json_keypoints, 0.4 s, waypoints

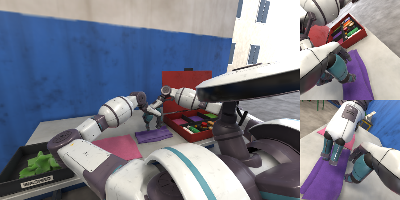R 833 -90 905, -5 1 -100, 9 100 1, 56, tips 21 20 153, 30 96 155, 6 96 155. L 742 -52 905, 5 1 -100, -9 100 0, 56, tips 22 -20 153, 30 -96 155, 5 -96 155. Base. Camera -59 343 1361, 87 -40 -28, -41 -91 2
{"right": {"points": [838.4, -90.9, 1025.3, 829.4, -127.7, 905.2, 836.1, -51.6, 905.7], "thumb": [21.5, 19.6, 153.3], "index": [29.6, 96.1, 154.6], "middle": [5.9, 96.4, 154.8]}, "left": {"points": [735.6, -53.0, 1025.3, 738.5, -14.3, 905.5, 745.6, -90.2, 905.4], "thumb": [21.5, -19.7, 153.2], "index": [29.7, -96.2, 154.5], "middle": [5.5, -96.4, 154.6]}, "base": [0.0, 0.0, 0.000]}

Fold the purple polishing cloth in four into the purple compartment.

{"right": {"points": [833.3, -73.1, 1016.9, 828.8, -108.5, 896.1, 828.9, -32.3, 897.8], "thumb": [21.2, 19.2, 153.5], "index": [29.6, 95.9, 154.5], "middle": [5.9, 97.1, 154.4]}, "left": {"points": [731.7, -68.9, 1017.5, 740.1, -32.2, 897.3, 740.3, -108.5, 898.3], "thumb": [21.5, -19.8, 153.2], "index": [29.7, -97.0, 155.0], "middle": [5.5, -96.6, 154.6]}, "base": [-0.2, 0.1, 0.000]}
